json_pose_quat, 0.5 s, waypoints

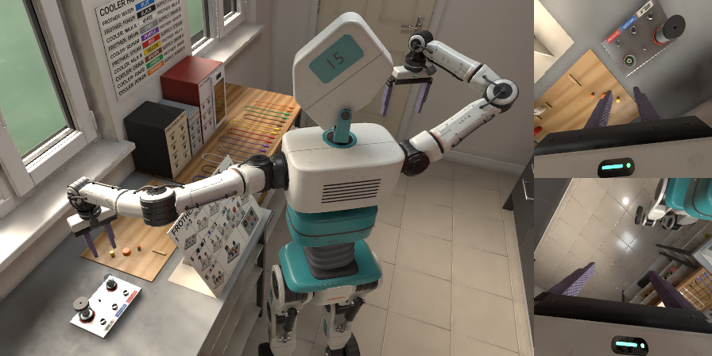R 330 -344 417, 0 0 -100, 0 100 0, 128. L 93 744 131, -1 0 -100, -47 88 0, 49. Base. Camera -815 407 1156, 74 -16 -65, -19 -98 3
{"right": {"position": [0.330, -0.344, 0.417], "rotation": [0.000, 0.000, 1.000, 0.000], "gripper": 0.128}, "left": {"position": [0.093, 0.744, 0.131], "rotation": [0.003, 0.243, -0.970, 0.001], "gripper": 0.049}, "base": [0.000, 0.000, 0.000]}

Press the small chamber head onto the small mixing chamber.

{"right": {"position": [0.330, -0.345, 0.417]}, "left": {"position": [0.221, 0.700, 0.113], "rotation": [0.002, 0.025, -1.000, 0.001]}}
